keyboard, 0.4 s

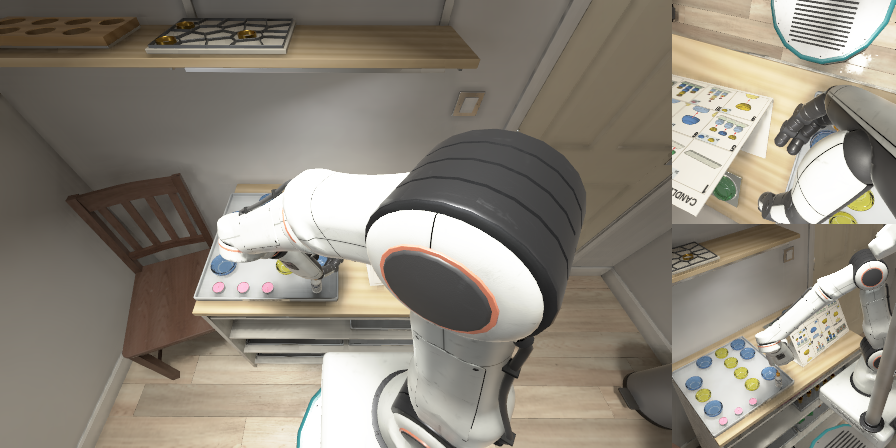R -4 592 435, 50 33 80, 13 89 -44, 65, tips 22 24 177, 34 110 178, 9 110 178, -14 57 94, -30 55 85. Base. Head 0 50. Camera 828, 0 77 64, 100 0 0

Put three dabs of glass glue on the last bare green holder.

> a9 f21 s27 k6 q8 l11 x1
